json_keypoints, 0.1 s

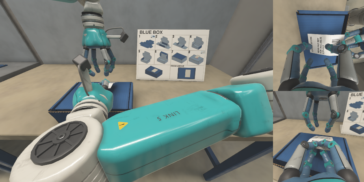R 401 119 929, 95 26 -20, 4 -70 -72, 0, tips 0 -6 122, 7 0 121, 0 4 123, -6 0 122. L 473 126 953, -16 0 -99, -70 -70 12, 50, tips 0 32 123, 31 0 123, 0 -32 123, -32 0 123. Base. Head 0 36. Camera 164 0 1088, 81 0 -59, 0 -100 0
{"right": {"points": [287.7, 87.8, 952.4, 400.8, 125.5, 935.9, 401.6, 111.5, 921.6], "thumb": [0.0, -6.4, 121.5], "index": [7.4, 0.0, 121.0], "middle": [0.0, 4.4, 123.0], "ring": [-6.0, 0.0, 122.4]}, "left": {"points": [492.2, 126.1, 1071.0, 448.0, 101.4, 956.8, 497.2, 150.3, 948.5], "thumb": [0.0, 31.7, 122.9], "index": [31.5, 0.0, 123.0], "middle": [0.0, -31.6, 123.3], "ring": [-31.7, 0.0, 123.1]}, "base": [0.0, 0.0, 0.000], "head": [0.000, 0.629]}

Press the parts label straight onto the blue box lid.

{"right": {"points": [287.8, 91.6, 951.4, 400.9, 129.5, 935.0, 401.7, 115.5, 920.7], "thumb": [0.0, 4.7, 114.6], "index": [-8.6, 4.0, 111.0], "middle": [-1.0, -27.5, 92.1], "ring": [18.1, 0.0, 103.4]}, "left": {"points": [493.9, 125.0, 1070.5, 448.8, 100.2, 956.6, 498.2, 149.3, 948.0], "thumb": [0.0, 31.9, 122.9], "index": [31.8, 0.0, 123.1], "middle": [0.0, -31.9, 123.3], "ring": [-32.0, 0.0, 123.2]}}
